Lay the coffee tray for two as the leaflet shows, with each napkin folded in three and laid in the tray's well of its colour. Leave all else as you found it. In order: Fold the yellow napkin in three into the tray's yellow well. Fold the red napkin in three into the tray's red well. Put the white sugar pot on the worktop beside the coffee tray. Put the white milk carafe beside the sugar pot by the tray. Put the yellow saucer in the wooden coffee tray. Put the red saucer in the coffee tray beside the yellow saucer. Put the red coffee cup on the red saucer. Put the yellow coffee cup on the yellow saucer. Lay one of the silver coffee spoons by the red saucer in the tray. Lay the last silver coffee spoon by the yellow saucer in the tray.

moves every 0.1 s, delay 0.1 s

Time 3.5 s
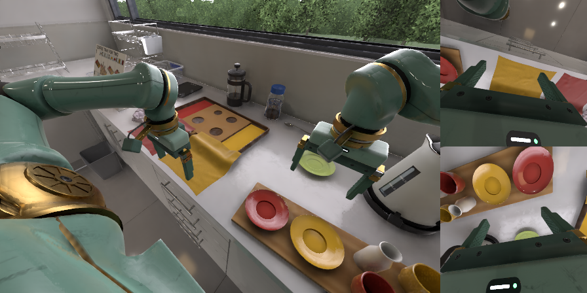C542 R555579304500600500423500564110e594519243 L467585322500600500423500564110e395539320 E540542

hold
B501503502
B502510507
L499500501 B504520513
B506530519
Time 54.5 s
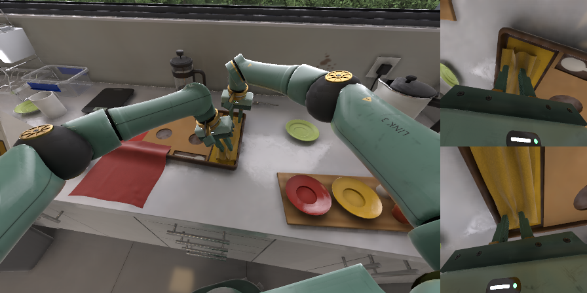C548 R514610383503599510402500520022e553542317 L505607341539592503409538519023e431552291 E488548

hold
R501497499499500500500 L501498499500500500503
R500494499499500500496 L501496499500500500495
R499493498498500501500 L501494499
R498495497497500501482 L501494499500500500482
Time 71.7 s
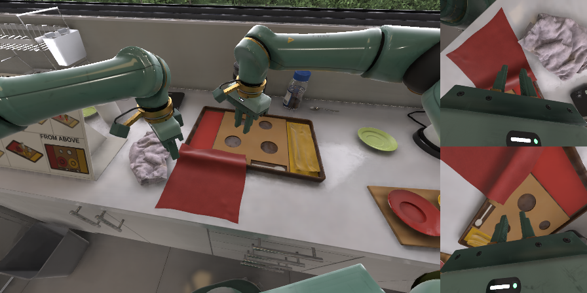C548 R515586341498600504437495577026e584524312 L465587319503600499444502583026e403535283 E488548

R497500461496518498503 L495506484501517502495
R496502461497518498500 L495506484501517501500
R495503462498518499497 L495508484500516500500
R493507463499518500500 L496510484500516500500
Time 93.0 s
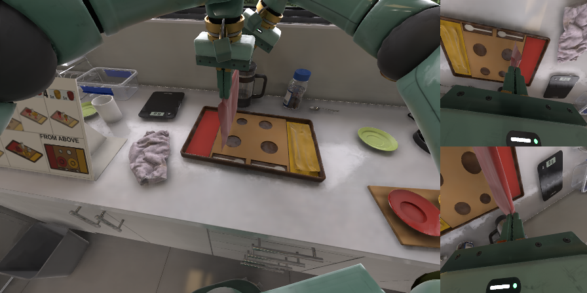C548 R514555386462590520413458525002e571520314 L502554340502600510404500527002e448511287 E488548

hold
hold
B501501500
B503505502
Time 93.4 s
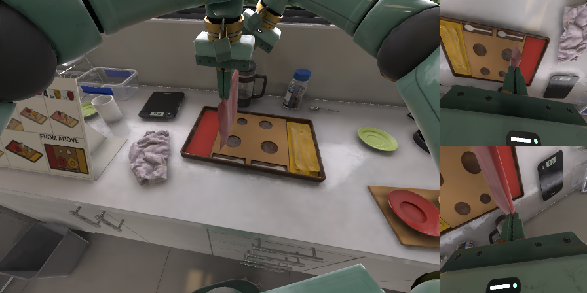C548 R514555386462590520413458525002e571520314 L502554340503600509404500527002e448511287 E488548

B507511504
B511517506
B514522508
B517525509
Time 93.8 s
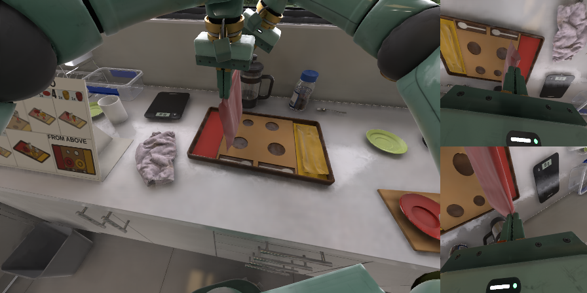C548 R513555386462590520413458525002e573520313 L501554340502600510404500527002e449511286 E488548

B518526509
B517526509
B515523508
B512519507
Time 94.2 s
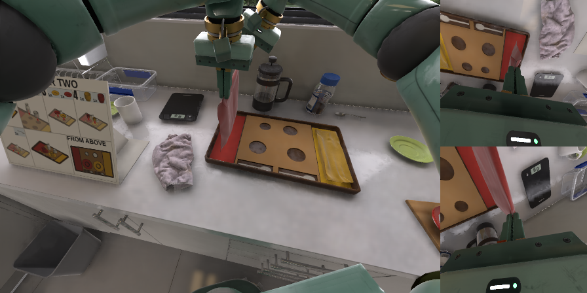C548 R514555386462591520413458525002e573520313 L502555340503600509404500527002e450511286 E488548

B509513505
B505507502
hold
R502499499
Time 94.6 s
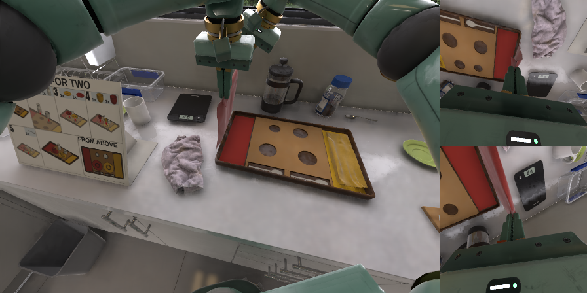C548 R514555386462591520413458525002e572520314 L502555340503600509404500527002e448511286 E488548

hold
hold
hold
hold
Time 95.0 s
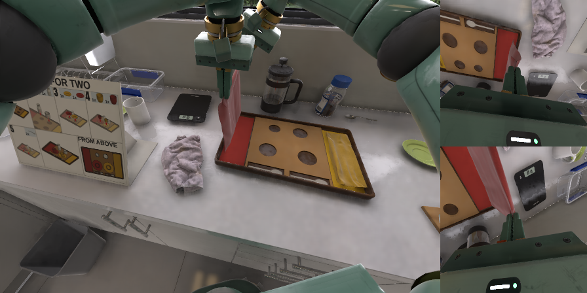C548 R514555386462590520413458525002e572520314 L502554340503600509404500527002e448511287 E488548

hold
hold
hold
R498500500 L498500500
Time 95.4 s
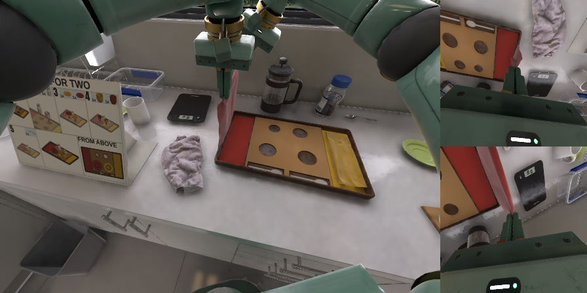C548 R514555386462590520413458525002e571520314 L502554340503600509404500527002e448511287 E488548

R495501500 L496500500
R492503500 L494502500
R491504500 L494504500
R493507500 L496506500
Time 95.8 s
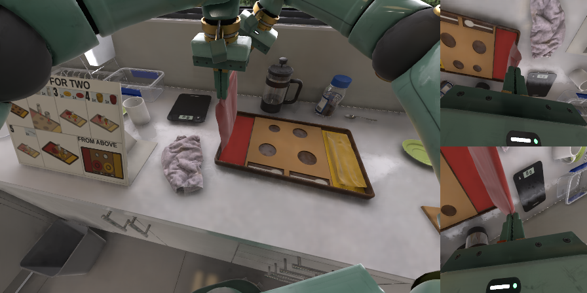C548 R511556386462590520413458525002e570520314 L500555341503600510404500527002e446512287 E488548

R496509500 L498508500
R499510499 L499510500
R502510498 L501511499
R506509497 L506508497
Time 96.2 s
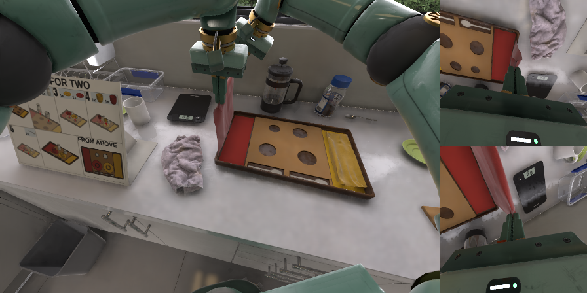C548 R510560386462590520413458525002e569522315 L499559341503600509404500527002e444513288 E488548

R510506496 L510505496
R512503495 L512503496
R513502495 L512502496
R512501496 L512501496
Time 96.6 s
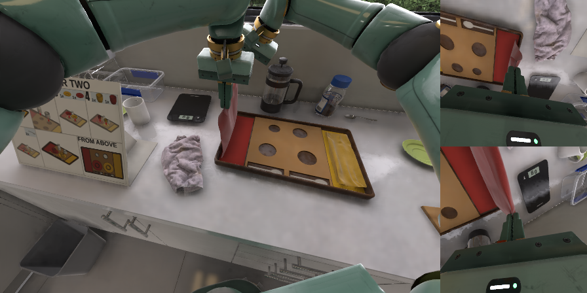C548 R514563385462590520413458525002e574524314 L503562340502600509404500527002e446515288 E488548

R512501496 L511501496
R512502496 L511502496
R512503496 L511503496
R511503496 L510504496
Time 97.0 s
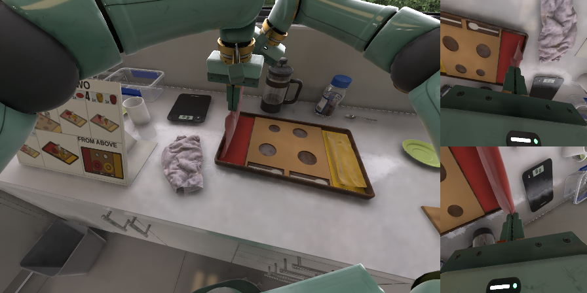C548 R519564383462590520413458525002e580525313 L508563338502600509404500527002e450515288 E488548

R509503497 L509504496
R507503498 L507503497
R504502498 L505502498
hold
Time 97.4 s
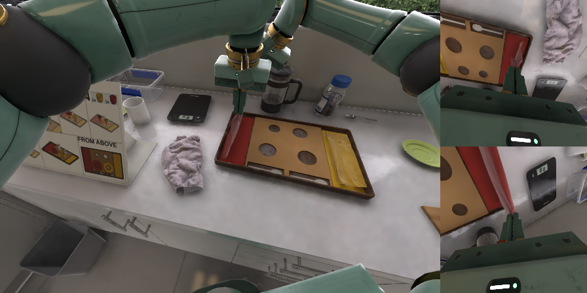C548 R523565383462590520413458525002e584526312 L511564337503600509404500527002e453516287 E488548

R501500499
hold
hold
hold
hold
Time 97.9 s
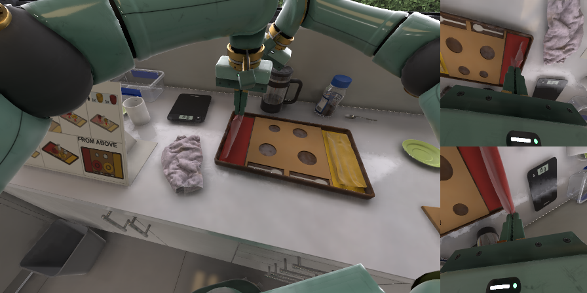C548 R523566382462590520413458525002e585526312 L512565337503600509404500527002e454516287 E488548

hold
hold
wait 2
R500501499 L501501499
R500504499 L501504499
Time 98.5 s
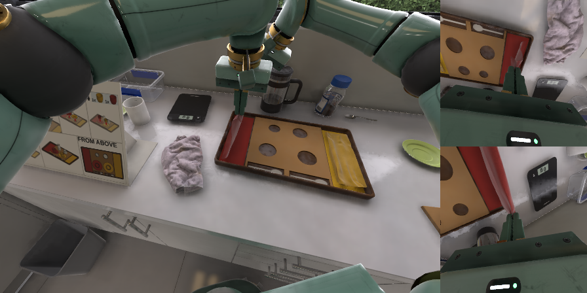C548 R523566382462590520413458525002e585526312 L512565337503600509404500527002e454516287 E488548

R501507499 L501508499
R502509498 L502510499
R502511498 L503510498
R503511498 L503510497
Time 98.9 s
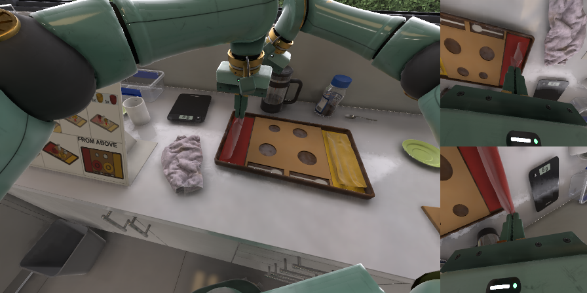C548 R524569382462590520413458525002e586527312 L512568337503600509404500527002e454518288 E488548

R504510498 L504511497
R505510498 L506510498
R506510498 L506510498
R505511498 L505510498
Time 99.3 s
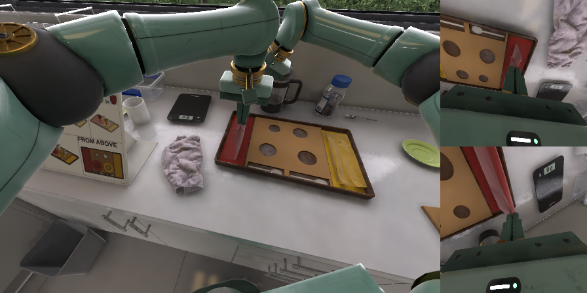C548 R525574382462590520413458525002e588530311 L514572336503600509404500527002e455520288 E488548

R503511498 L504511499
R502512499 L502512500
R501511499 L501512500
R500510499 L499511500
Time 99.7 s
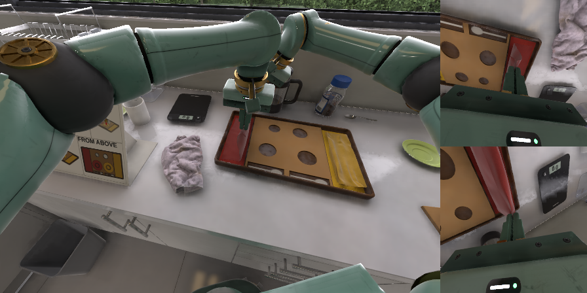C548 R527579381462590520413458525002e590532311 L516577336502600509404500527002e456523289 E488548

R497509500 L496509500
R494509501 L493508501
R491508502 L491508501
R490508503 L490509502
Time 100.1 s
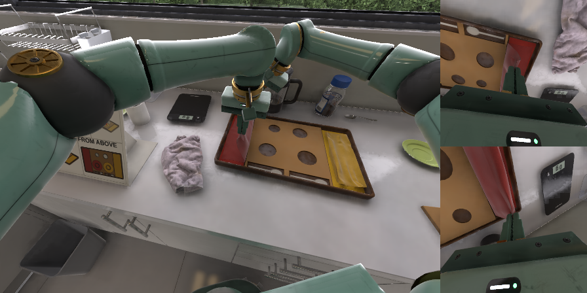C548 R526583381462590520413458525002e589535311 L514582337503600510404500527002e454526290 E488548

R490508503 L491509502
R490508502 L492508502
R491507502 L491508502
R491507502 L491509502
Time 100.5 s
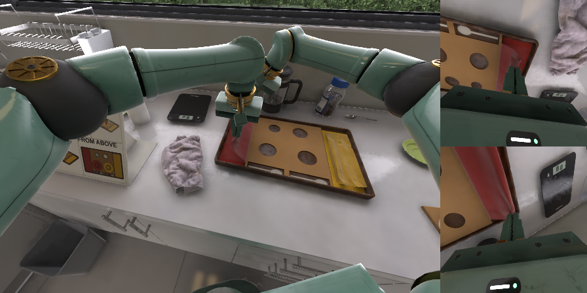C548 R522587383462590520413458525002e585536313 L511586338503600509404500528002e450528291 E488548

R492507501 L491508502
R492507501 L492507502e494500501
R494505500 L494505501
R496503500 L496503501
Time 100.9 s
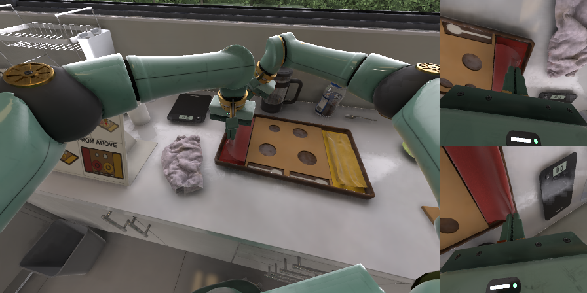C548 R518590384462590520413458525002e582538314 L507589339503600509404500527002e447529291 E488548

hold
hold
L500499499
hold
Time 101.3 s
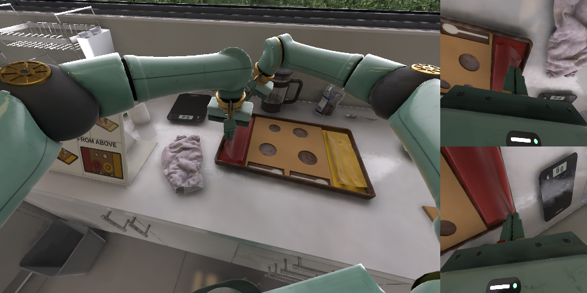C548 R517591384462590520413458525002e581538314 L506590339503600509404500527002e447529291 E488548

R500500500
R499501500500500499500 L499501500
R497502500499500498500 L498502500500500499500
R496504500499500496500 L496505500500500498500
